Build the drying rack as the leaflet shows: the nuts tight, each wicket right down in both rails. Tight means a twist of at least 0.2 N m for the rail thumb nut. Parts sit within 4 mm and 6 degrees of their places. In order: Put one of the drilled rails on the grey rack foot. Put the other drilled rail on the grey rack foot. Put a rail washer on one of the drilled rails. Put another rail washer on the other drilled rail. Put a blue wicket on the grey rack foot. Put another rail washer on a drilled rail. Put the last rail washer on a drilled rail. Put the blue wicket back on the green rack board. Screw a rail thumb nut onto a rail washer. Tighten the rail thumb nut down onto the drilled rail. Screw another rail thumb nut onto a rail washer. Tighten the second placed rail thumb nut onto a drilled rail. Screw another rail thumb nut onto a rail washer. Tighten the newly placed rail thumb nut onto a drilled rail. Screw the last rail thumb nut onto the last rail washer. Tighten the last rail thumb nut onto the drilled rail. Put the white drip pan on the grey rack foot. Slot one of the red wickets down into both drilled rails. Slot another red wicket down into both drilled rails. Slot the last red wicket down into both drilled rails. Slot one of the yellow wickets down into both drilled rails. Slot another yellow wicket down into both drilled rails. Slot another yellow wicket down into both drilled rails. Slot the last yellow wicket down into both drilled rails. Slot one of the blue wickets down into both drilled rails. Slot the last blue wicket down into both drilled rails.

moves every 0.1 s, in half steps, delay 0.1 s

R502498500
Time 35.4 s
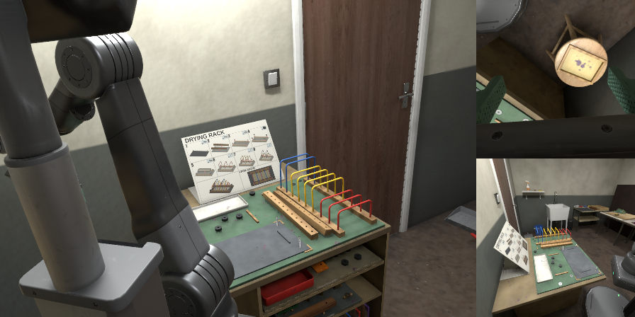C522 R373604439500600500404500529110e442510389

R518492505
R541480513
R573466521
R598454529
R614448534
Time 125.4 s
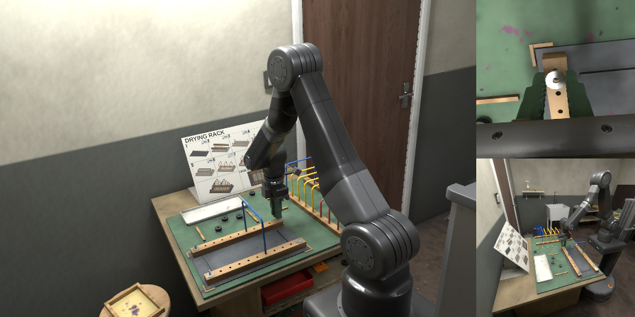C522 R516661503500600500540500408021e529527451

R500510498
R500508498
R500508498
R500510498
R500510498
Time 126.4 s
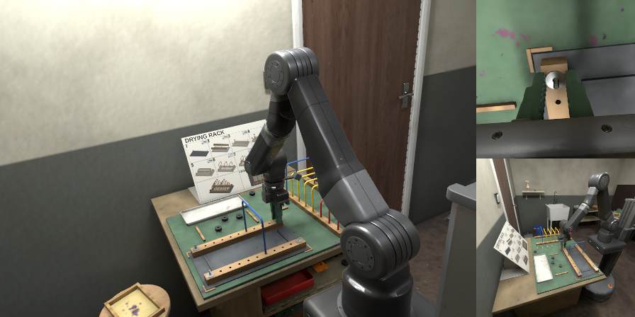C522 R516665503500600499540500408021e527529453

hold
hold
hold
hold
hold
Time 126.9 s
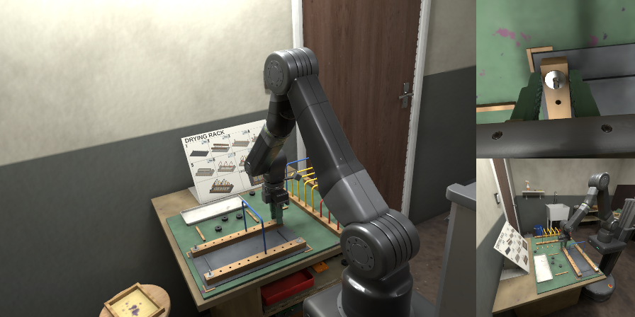C522 R516666503500600500540500408029e527529453

hold
R500472498500502500500
R498442494500508500500
R492418473500526500500
R485408453500548500500
R478414438500566500500
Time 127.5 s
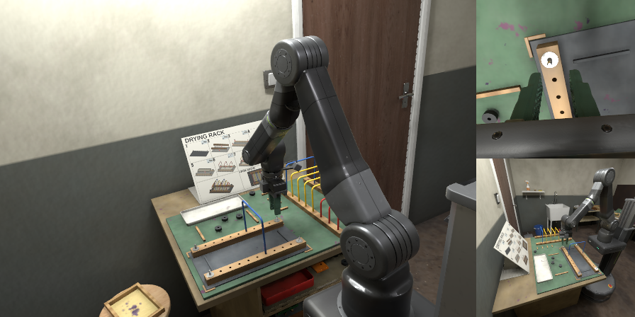C522 R515652499500600500526500404029e531523445

R475426432500578500497
R473438428498582500507
R471444426498580500500
R473448426498580500500
R473450428500580500500
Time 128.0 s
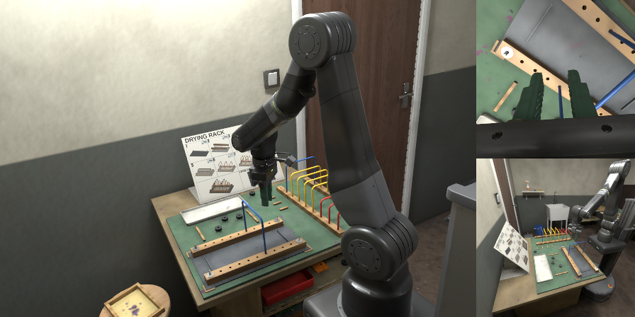C522 R507633480500600501454501411026e539512422

R473456432500578500500
R474464436498572502500
R483484455498554502500
R490502473498532500500
R495508488498516500500
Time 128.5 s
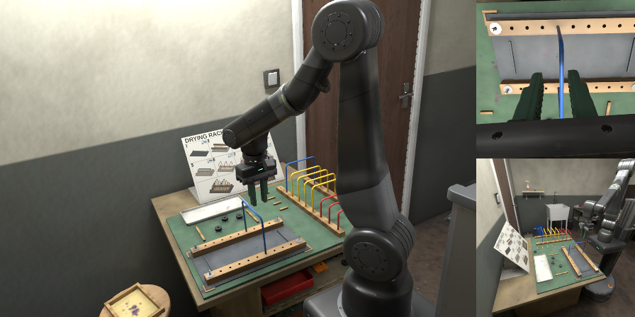C522 R501624465501600501411501455026e547508408

hold
hold
hold
hold
R502520500
R502542502
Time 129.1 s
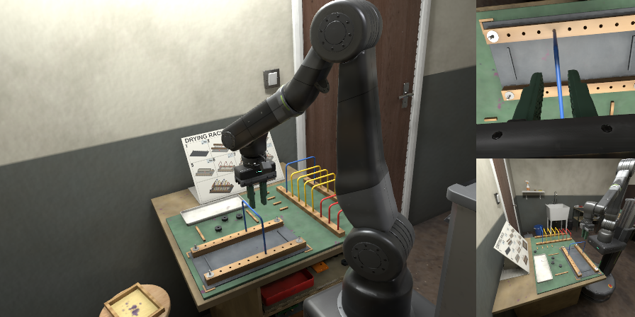C522 R500625464501600500409500459026e546508408

R500548502500498500500
R500542500
R502526498
R502512498
R502504500
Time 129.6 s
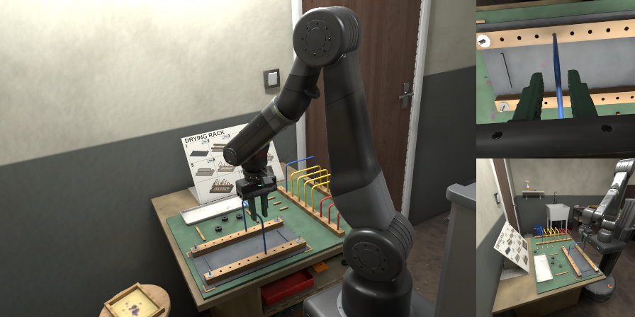C522 R500636464501600500409501458026e539510414

hold
hold
R500500498500500500474
hold
R502498500
R502498500
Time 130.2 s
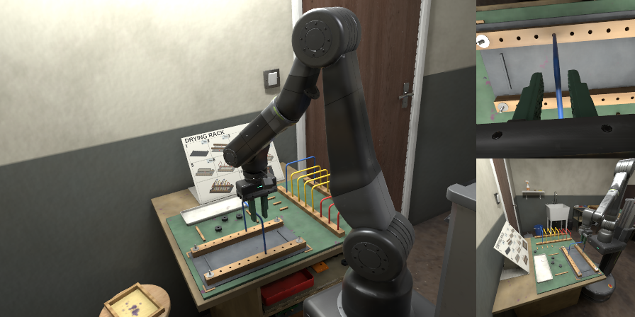C522 R500637464501600500409500458026e539510414

hold
hold
hold
hold
R502474500
R502444502
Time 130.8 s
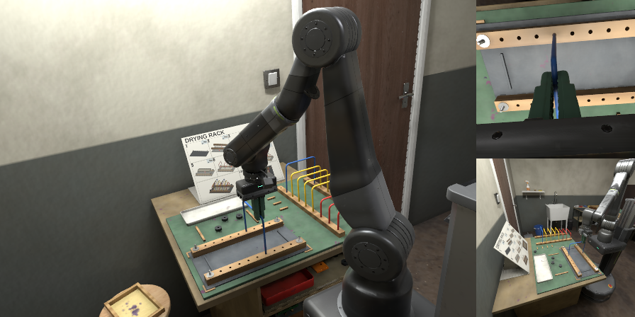C522 R500636464501600500409501458005e539510414

R505416510502502500500
R510402527502504500500
R516408553500506500500
R525428580500508500500
R529458602500510500500
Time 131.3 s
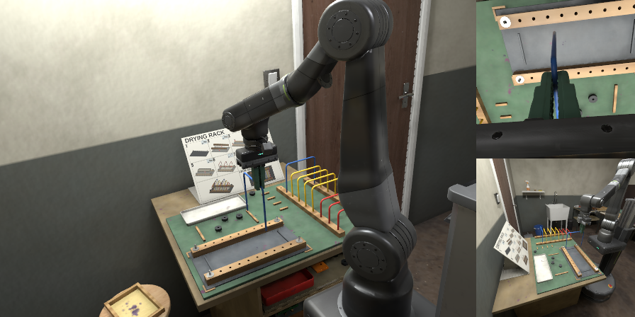C522 R503613473500600500408500462005e550508407

R532482612500512500500
R534494617500514498500
R534498617502516498500
R534500615502528500500
R534500613502544500500
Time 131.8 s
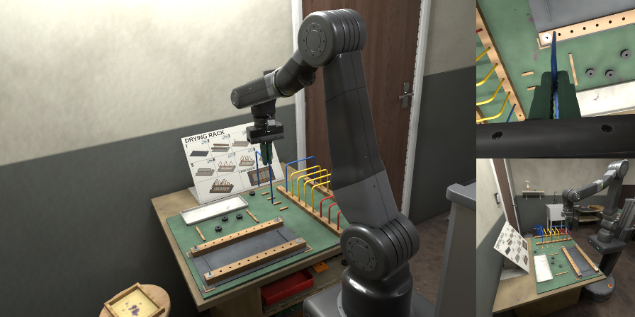C522 R512609504500600499403500475005e544511424

R534500613502558500500
R534500613502568500500
R536500613502572500500
R536500615502572498500
R534500615502572498500
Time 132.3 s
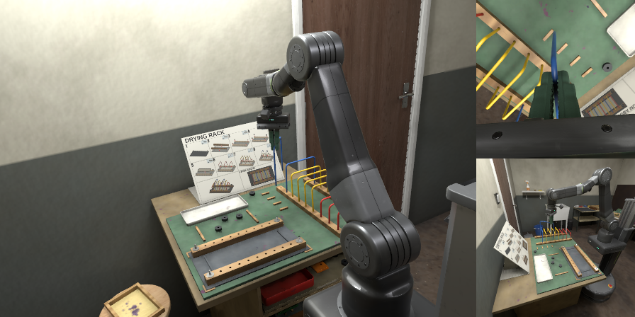C522 R522609536500600499406501535005e540521447

R532504612502572500500
R533516608502570500500
R531534600502564500500
R525564580502552500500
R516586555502536500500
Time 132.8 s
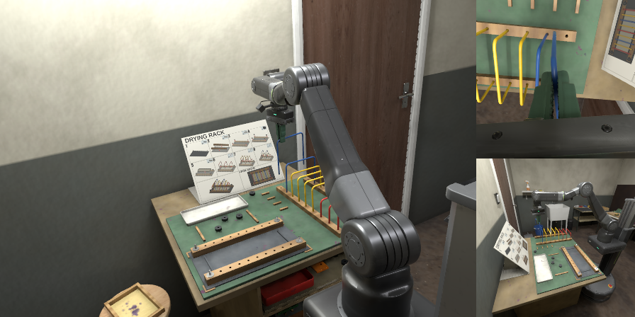C522 R530613564501600499443501582005e539541473

R506580526502518500500
R502558506502506500500
R500530498
R500510496
hold
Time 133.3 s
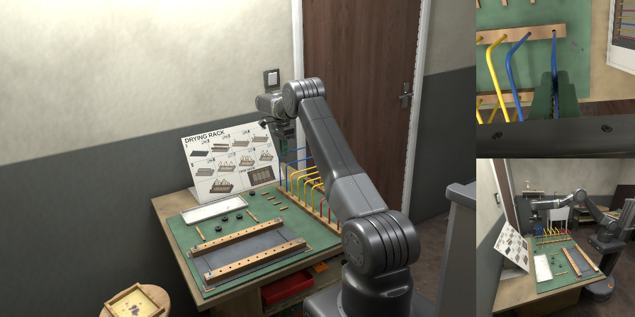C522 R532631572500600499458501591005e539552482

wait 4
R498498496
hold
hold
hold
R500500498
R500504498500502498500
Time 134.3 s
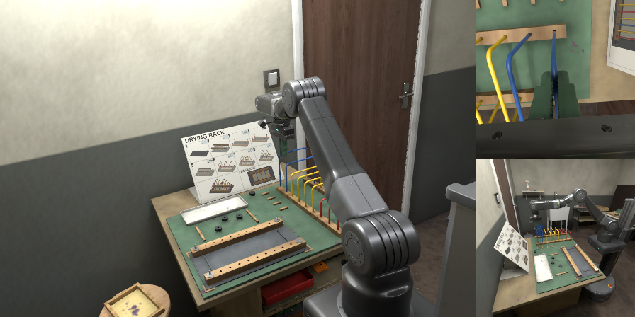C522 R532631572500600500458500591005e539552481

R500506498
R500504498
R500504498
R500506498
R500508498
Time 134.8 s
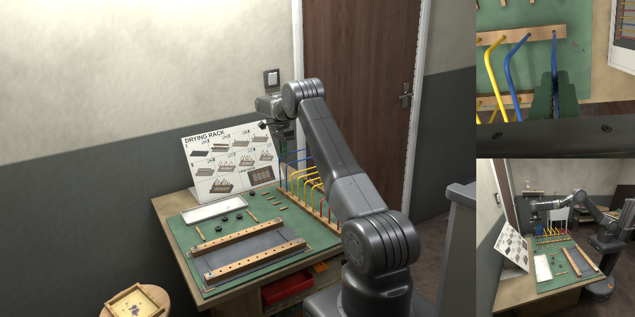C522 R532633572501600500459501591005e539552482

R500508498
R500508498
R500508498
R500508498
R500506498
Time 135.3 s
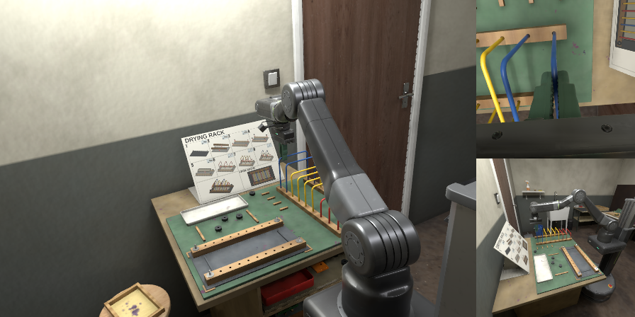C522 R532636572501600499459501591005e539553482

R500506498
R500506496
R500504496
R500502498
hold
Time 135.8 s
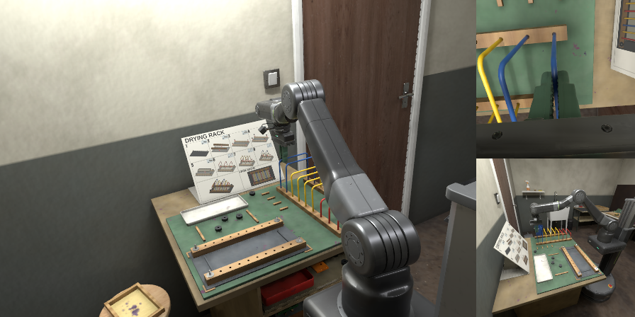C522 R532638572501600500459501591005e539554483

hold
R500498498
hold
hold
hold
R500498498500500500515
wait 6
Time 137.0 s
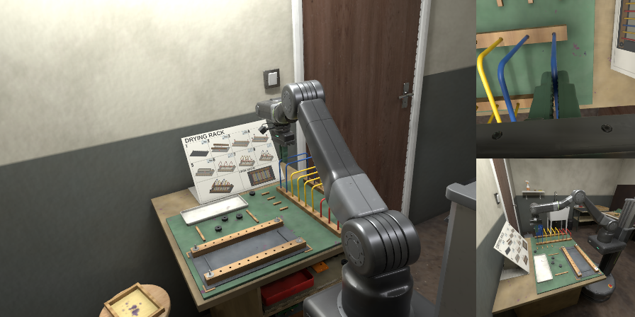C522 R532638572501600499459501591005e539554483

hold
hold
hold
hold
hold
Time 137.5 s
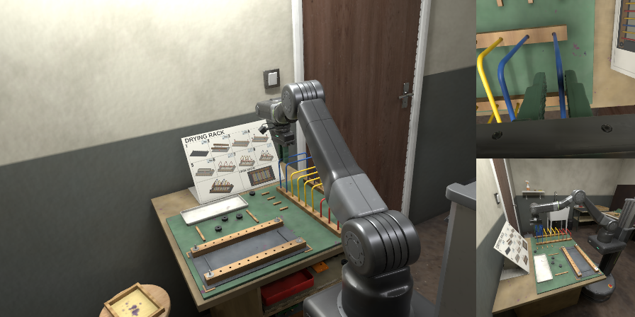C522 R532638572501600499459501591020e539554483

R498470498502494500500
R494440498502486500500
R478412495500462500500
R459404491500438500500
R437422490500424500500
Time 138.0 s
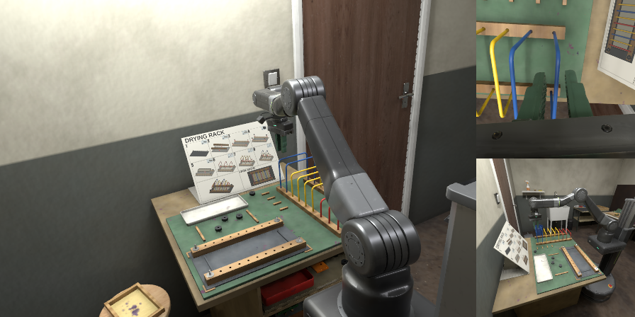C522 R530626572501600500446500584020e538551481

R423452487498416500518
R415482488498414500500
R417506488500416500500
R423544487500420500500
R431578487500424500500
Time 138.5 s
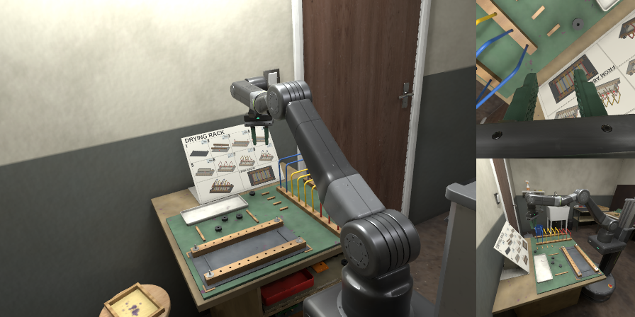C522 R507617569501600500401501514038e529552478

R447606490500436500500
R464618494500452500500
R482622497500466502500
R490618497500474502500
R496594498500482500500
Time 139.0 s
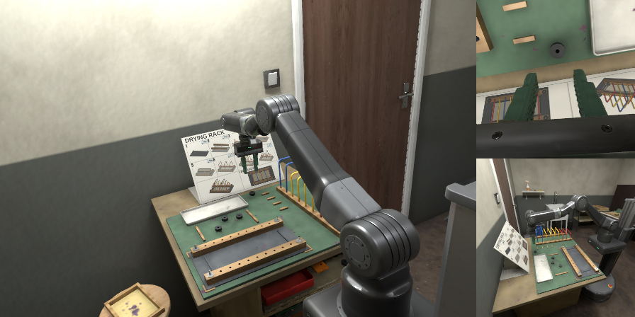C522 R496648567500600500406500465038e520561481

R498566498500490500500
R500532498
R502508498502500500500
hold
hold
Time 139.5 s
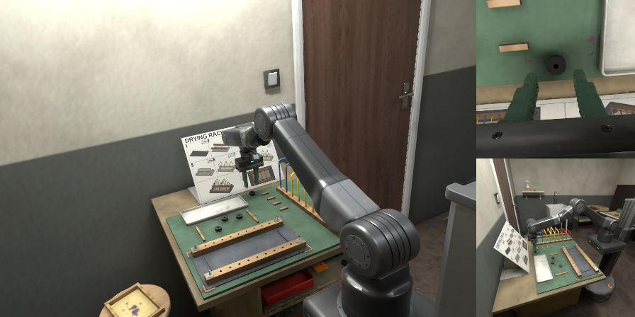C522 R496660567501600500409501459038e519568484

R500498498
hold
R500510498
R500530496
R500542496
R500540498
R500530498
